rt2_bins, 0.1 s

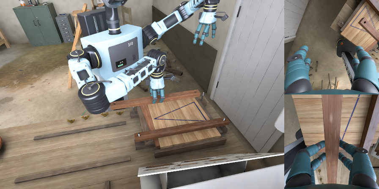R 361 -19 160, 1 -2 -100, 82 -58 2, 25, tips 18 -19 130, 19 22 131, -19 22 131, -19 -20 130. L 389 338 371, 0 0 -100, 0 -100 0, 112, tips 19 66 131, 19 -66 131, -19 -66 131, -19 66 131. Base. Camera 767 -482 676, -58 52 -62, 70 71 -6

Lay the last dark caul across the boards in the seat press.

0 129 145 126 128 128 129 232 128 128 128 128 128 128 128 128 128 128 128 128 128 128 128 128 128 128 0 128 128 128 128 128 128 128 128 128 128 128 128 128 128 128
